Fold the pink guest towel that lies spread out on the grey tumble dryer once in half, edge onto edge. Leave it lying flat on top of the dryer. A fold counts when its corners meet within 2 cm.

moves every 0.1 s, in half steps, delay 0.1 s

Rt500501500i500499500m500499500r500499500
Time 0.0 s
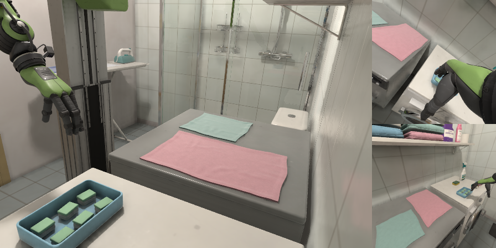C520 R428556394500600500589500455096t515488623i521606624m504606625r487607622e363451421

R509494493494504497500t500509501i500491501m500491500r500491500
R522488481483512492500t500512501i500487501m500488500r500488500
R529482476479520491500t500515501i500486501m500488500r500488500
R531478476477522491500t500513500i500488500m500488500r500488500
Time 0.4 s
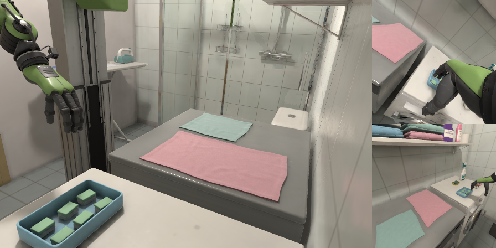C520 R431555391503600492586493449082t515498624i521594625m504596625r487596622e361454422

R536476480477522491500t500512500i500489500m500488500r500488500
R540476483479524491500t500511500i500490500m500488500r500488500
R543474489481526492500t500505500i500496500m500495500r500495500
R548472496485528492500t500503500i500496500m500495500r500495500
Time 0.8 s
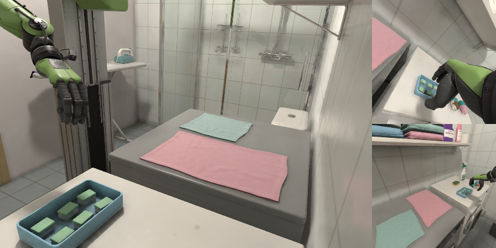C520 R439549386507597475575478437053t515513624i521580626m504582625r488582622e356467429

R557466507489530493500t500499500i500499500m500499500
R569460518493530495500t500510499i500493499m500496499
R574456529500526496500t500502500i500499500m500498500
R573452537506522497500t501509499i500495499m500496499
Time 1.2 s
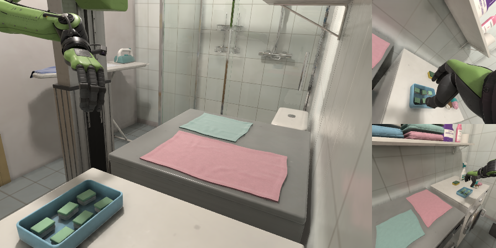C520 R451541389505594467558471424044t515518624i521576625m504578625r488578622e361489438

R568452544510518499500t500497500i500502500m500500501
R562452549512512499500i500502500m500501500
R557452554514506498500
R555452556514502498500
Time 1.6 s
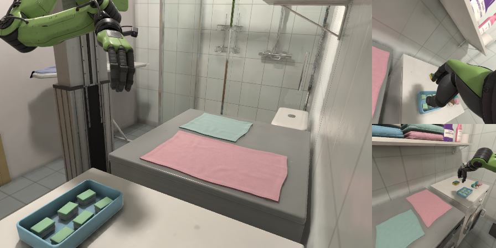C520 R466531399503597475548477415045t515517624i521577625m504578625r488578622e380507446

R553452556514500500500
R549450558516498500500
R548448561516496498500
R544448561514492498500
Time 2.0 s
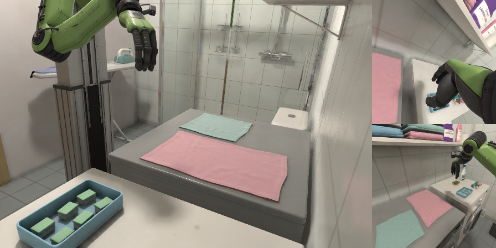C520 R478520412504599486548486414046t515516624i521577625m504578625r488578622e400514451

R530460545510492499500
R513482521
hold
hold
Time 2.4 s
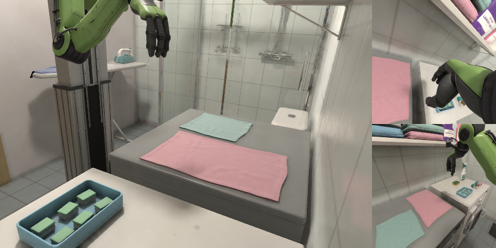C520 R483513420505600492552491415046t515516624i521577625m504578625r488578622e412516455

hold
hold
hold
hold
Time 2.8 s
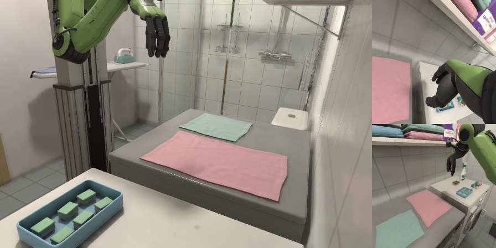C520 R483513420505600492552491415046t515516624i521577625m504578625r488578622e413516455

hold
R502502500
R502506500
R500514502e504514500
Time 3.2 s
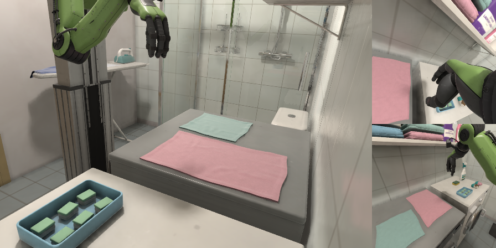C520 R483514420505600492552491415046t515516624i521577625m504578625r488578622e413516455

R500522502e504526500
R500530500500500500500e506532499
R502538500e502536500
R500546500e498542502
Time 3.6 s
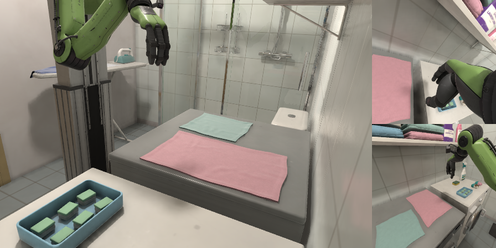C520 R483519420505600492552491415046t515516624i521577625m504578625r488578622e413521455

R500552500e494544503
R500550500e496544502
R500546500e498544502
R500542502e500542500
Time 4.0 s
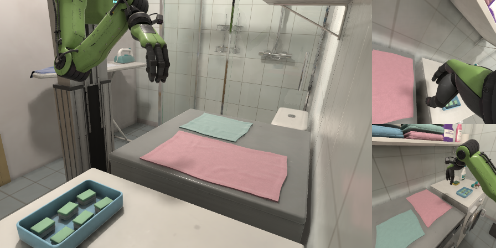C520 R483531420505600493552491415046t515516624i521577625m504578625r488578622e412530456

R500542502e502542500
R500542502e502542500
R500542500e502542500
R500544500e502542500
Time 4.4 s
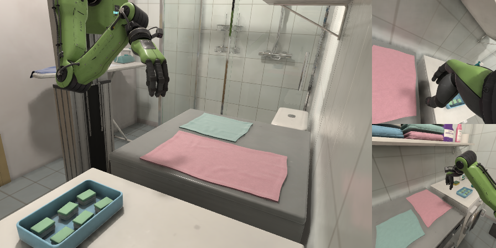C520 R483540420505600493552491415046t515516624i521577625m504578625r488578622e412540456

R500544500e500542500
R500540500e502540500
R500540500e502540500
R500544502e502542500
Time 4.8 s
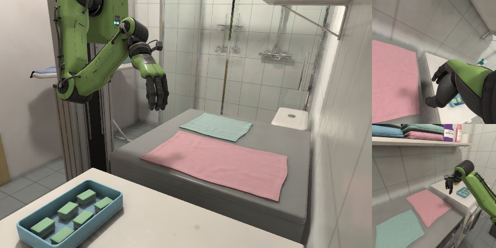C520 R483550420505600493552491415046t515516624i521577625m504578625r488578622e412550456

R500544502e502544500
R500542500e502542500
R500540500e502540500
R500542500e500542500
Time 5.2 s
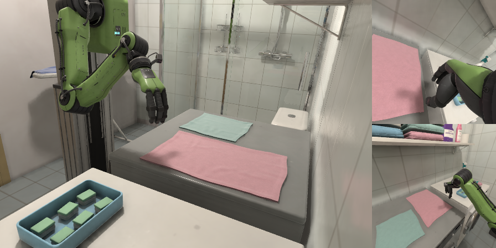C520 R483558420505600493552491415046t515516624i521577625m504578625r488578622e412559456

R500544500e502542500
R500546500e502544500
R502544500e502542500
R500542502e502542500
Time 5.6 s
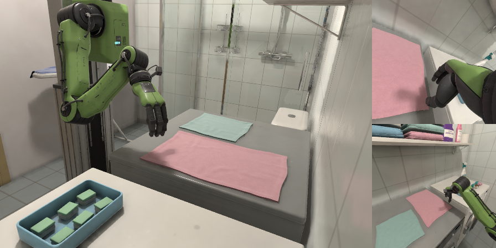C520 R483569420505600493552491415046t515516624i521577625m504578625r488578622e412569456

R500540502e504542500
R500536500e506540497
R500526500e510534497
R500518500e506522497
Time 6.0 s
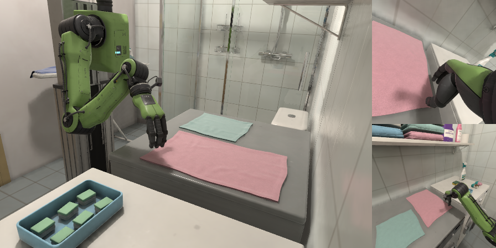C520 R483578420505600493552491415046t515516624i521577625m504578625r488578622e412578455

hold
hold
hold
hold
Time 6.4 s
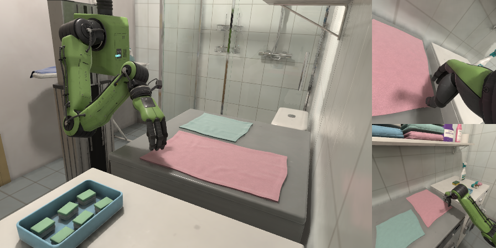C520 R483579420505600492552491415046t515516624i521577625m504578625r488578622e413581455

R500502500
hold
R502514500
R503532496500498500500
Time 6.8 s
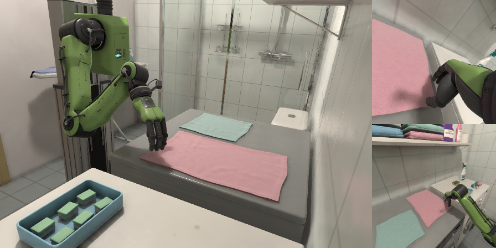C520 R483579420505600492552491415046t515516624i521577625m504578625r488578622e413581455

R505538495500498502500
R504536498500496502500
R502524500500498500500
R500510500
